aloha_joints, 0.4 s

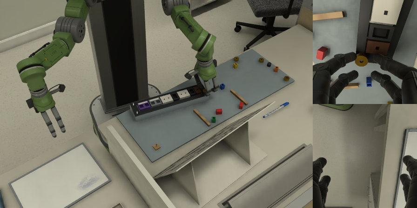R joints 35 -22 78 51 129 136 79, 407 -428 92, 0 0 -100, 97 25 0, 126, tips 18 -74 147, 18 74 147, -18 74 147, -18 -74 147. L joints -4 -28 86 42 36 -126 52, 467 207 70, -1 15 -99, -100 -8 0, 28, tips 17 22 147, 18 -22 147, -18 -19 147, -18 19 146. Torso joints 673. Base. Camera 1369 -362 1129, -63 24 -74, 37 93 -2
[-0.072, -0.490, 1.499, 0.735, 0.624, -2.196, 0.902, 0.22, 0.017, 0.022, 0.147, 0.018, -0.022, 0.147, -0.018, -0.019, 0.147, -0.018, 0.019, 0.146, 0.616, -0.386, 1.358, 0.897, 2.250, 2.378, 1.374, 1.00, 0.018, -0.074, 0.147, 0.018, 0.074, 0.147, -0.018, 0.074, 0.147, -0.018, -0.074, 0.147, 0.673, 0.000, 0.000, 0.000]

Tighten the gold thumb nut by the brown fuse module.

[-0.073, -0.490, 1.511, 0.717, 0.630, -2.194, 0.974, 0.10, 0.018, 0.019, 0.147, 0.018, -0.019, 0.147, -0.018, -0.020, 0.147, -0.018, 0.020, 0.146, 0.617, -0.383, 1.357, 0.895, 2.250, 2.378, 1.374, 1.00, 0.018, -0.074, 0.147, 0.018, 0.074, 0.147, -0.018, 0.074, 0.147, -0.018, -0.074, 0.147, 0.673, 0.000, 0.000, -0.001]
